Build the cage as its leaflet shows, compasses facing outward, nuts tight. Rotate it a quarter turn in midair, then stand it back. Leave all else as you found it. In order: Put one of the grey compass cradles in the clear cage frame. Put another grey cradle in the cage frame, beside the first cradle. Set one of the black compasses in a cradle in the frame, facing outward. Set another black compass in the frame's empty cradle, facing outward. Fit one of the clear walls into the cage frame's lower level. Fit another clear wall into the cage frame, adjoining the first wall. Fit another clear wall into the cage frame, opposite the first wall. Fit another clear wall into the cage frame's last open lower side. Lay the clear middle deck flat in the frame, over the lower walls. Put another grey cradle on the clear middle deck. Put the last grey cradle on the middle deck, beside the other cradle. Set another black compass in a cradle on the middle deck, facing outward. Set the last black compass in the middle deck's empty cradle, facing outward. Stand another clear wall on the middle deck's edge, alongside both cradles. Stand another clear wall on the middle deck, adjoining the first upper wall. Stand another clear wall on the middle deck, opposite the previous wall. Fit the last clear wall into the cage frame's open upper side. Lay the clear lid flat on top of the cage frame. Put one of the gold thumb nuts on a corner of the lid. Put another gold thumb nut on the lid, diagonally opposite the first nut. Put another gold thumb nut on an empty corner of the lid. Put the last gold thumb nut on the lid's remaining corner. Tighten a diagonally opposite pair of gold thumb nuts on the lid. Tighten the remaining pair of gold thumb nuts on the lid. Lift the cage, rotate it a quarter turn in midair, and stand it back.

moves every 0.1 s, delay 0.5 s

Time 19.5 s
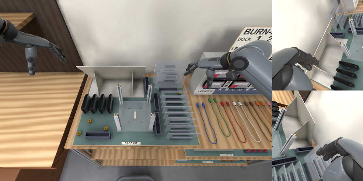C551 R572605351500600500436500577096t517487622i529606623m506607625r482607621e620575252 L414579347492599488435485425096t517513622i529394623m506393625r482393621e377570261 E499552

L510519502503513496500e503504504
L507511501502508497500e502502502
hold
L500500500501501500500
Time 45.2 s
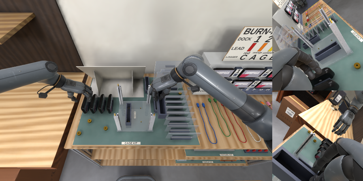C551 R525621337498600499400498497001t517537624i524554625m506554624r487553621e605587273 L426637348500600501401500484051t517487624i527420625m506420625r484420621e378549273 E499552

R477505513502499499500
R482504510502499498500
R486504508502500498500
R488507506502500497500
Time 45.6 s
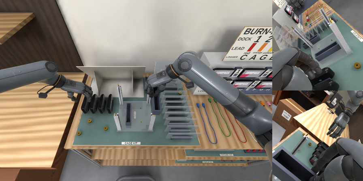C551 R519621341494600499400493497001t517537624i524554625m506554624r487553621e601588277 L426637348500600501401500484051t517487624i527420625m506420625r484420621e378549273 E499552

R487518506502500497500
R487531508502500497500
R490542506
R494548503501499499500
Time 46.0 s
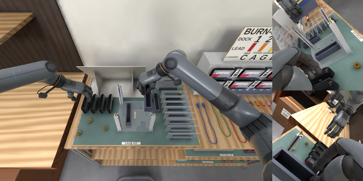C551 R510623347495600501400495495001t517537624i524554625m506554624r487553621e594589283 L426638348500600501401500484051t517487624i527420625m506420625r484420621e379549273 E499552

R498550500
R501549499
R501549498
R501546499
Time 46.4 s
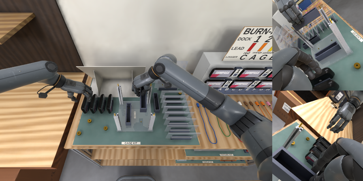C551 R505633350500600503400500495001t517537624i524554625m506554624r487553621e588591287 L426637348500600501401500484051t517487624i527420625m506420625r484420621e378549273 E499552

R500536499
R500525499
R500513499t502520492r500496498
hold
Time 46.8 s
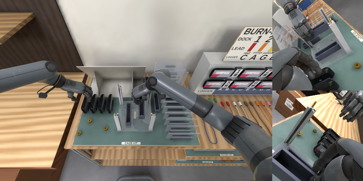C551 R504655350500600503400500494001t517537624i524554625m506554624r487553621e583596285 L426637348500600501401500484051t517487624i527420625m506420625r484420621e378549273 E499552

hold
hold
hold
R500504499499500499500
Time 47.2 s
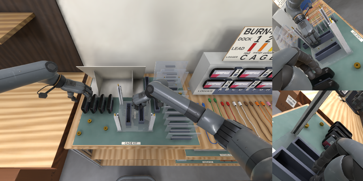C551 R504669350500600504400500494001t517537624i524554625m506554624r487553621e578600283 L426637348500600501401500484051t517487624i527420625m506420625r484420621e378549273 E499552

R500509498
R500510498499499499500
R500508497r500498499
R500504498499499500500
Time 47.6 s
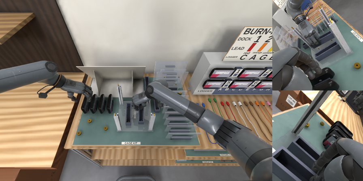C551 R504669350500600504400500494000t517537623i524555625m506554624r487552621e578600283 L426637348500600501401500484051t517487624i527420625m506420625r484420621e378549273 E499552

hold
hold
hold
R500502503497500500500
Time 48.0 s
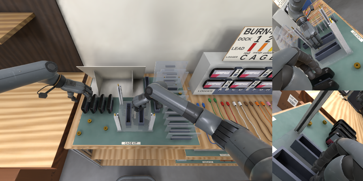C551 R504673349501600503400501493000t517537623i524555625m506554624r487552621e577601283 L426637348500600501401500484051t517487624i527420625m506420625r484420621e378549273 E499552

R499503504495499500500
R498501503
hold
hold
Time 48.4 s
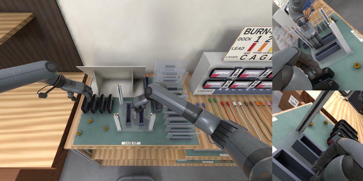C551 R504674349501600502400501493000t517537623i524555625m506554624r487553621e576601284 L426637348500600501401500484051t517487624i527420625m506420625r484420621e378549273 E499552

hold
hold
hold
R501500503
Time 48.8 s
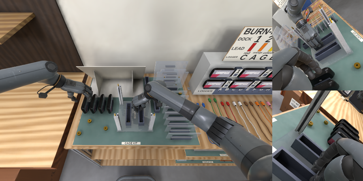C551 R504675350501600497400501492000t517537623i524555625m506554624r487553621e573600286 L426637348500600501401500484051t517487624i527420625m506420625r484420621e378549273 E499552

R501499504
R501499503
hold
hold
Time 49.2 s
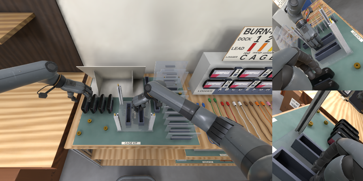C551 R504674350501600498400501492000t517537623i524555625m506554624r487553621e573600286 L426637348500600501401500484051t517487624i527420625m506420625r484420621e378549273 E499552

hold
R499500500
hold
R499503500
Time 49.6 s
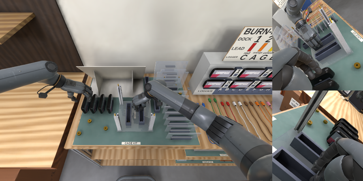C551 R505675351501600497400501492000t517537623i524555625m506554624r487553621e573600287 L426637348500600501401500484051t517487624i527420625m506420625r484420621e378549273 E499552

R499505500
R500506500
R500506500
hold
hold
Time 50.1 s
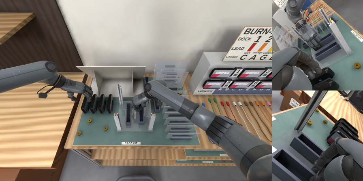C551 R504675351501600498400501492000t517537623i524555625m506554624r487553621e572600287 L426637348500600501401500484051t517487624i527420625m506420625r484420621e378549273 E499552

hold
R501502500t502515495i499491497m500497499r500498499
Rt500505499i500497499m500499500r500499500
Rt500499500i500501500m500501500r500501500
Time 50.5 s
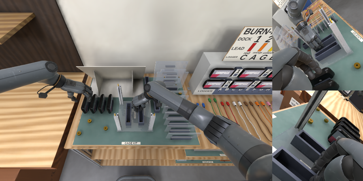C551 R504677352501600498400501492000t517537623i524555625m506554624r487553621e571600287 L426637348500600501401500484051t517487624i527420625m506420625r484420621e378549273 E499552

R500502500t500499500i500501500m500501500
Rt500499500i500502500m500502500r500502500
Rt500498500i500502500m500503500r500503500
Rt500496500i501506500m500505500r499507500
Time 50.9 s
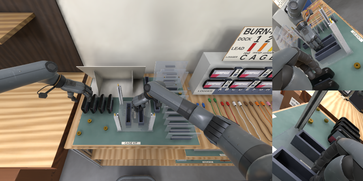C551 R504677352501600498400501492001t517537624i524555625m506554625r487553621e571600287 L426637348500600501401500484051t517487624i527420625m506420625r484420621e378549273 E499552

Ri500504500
Rt500499500m500503500r500505500
hold
hold
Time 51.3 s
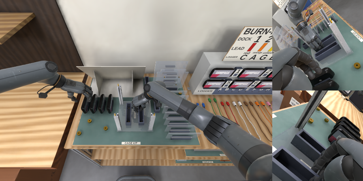C551 R504677352501600498400501492005t517535624i524557625m506556625r487554621e570600287 L426637348500600501401500484051t517487624i527420625m506420625r484420621e378549273 E499552

hold
Rt500499499
R499500499
hold
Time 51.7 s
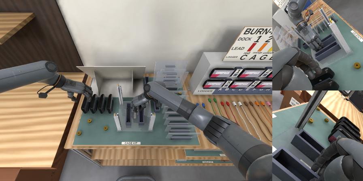C551 R504677352501600498400501492012t517532624i525561625m506561625r486561621e570600287 L426637348500600501401500484051t517487624i527420625m506420625r484420621e378549273 E499552

R499500500
Rt500500501
hold
hold
hold
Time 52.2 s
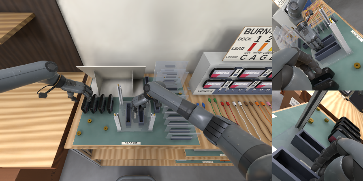C551 R504678351501600497400501492012t517532623i525561625m506561625r486562621e570600287 L426637348500600501401500484051t517487624i527420625m506420625r484420621e378549273 E499552

hold
R500489500 L507505505500501500500t500496500i500502500m500501500r500501500
R500477500 L515512510500503500500t500492499i500504499m500502499r500503500
R501465501 L524518515500506500500t500499500i500501500m500501500e515516524
R501457500 L530522518500508500500t500494500i500504500m500503500r500504500e521520529
R500452501 L534525521501508500500t500499500i500502500m500502500r500502500e526523531
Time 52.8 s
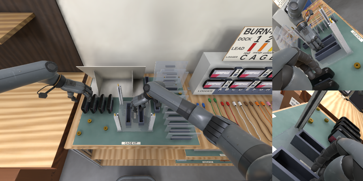C551 R504678352501600497400501492013t516532624i525561625m506561625r486562621e570600287 L426637348500600501401500484051t517487624i527420625m506420625r484420621e378549273 E499552

R501450500 L535526521501508501500t500497500i500505500m500505500r500504500
R504449499499502500500 L533524520501508501500t500499500i500501500m500501500
R510451499499504500500 L530522518501508500500t500494499i500504499m500501500r500503500
R521458498500508500500 L524517514501506500500t500498500i500502500m500503500r500502500
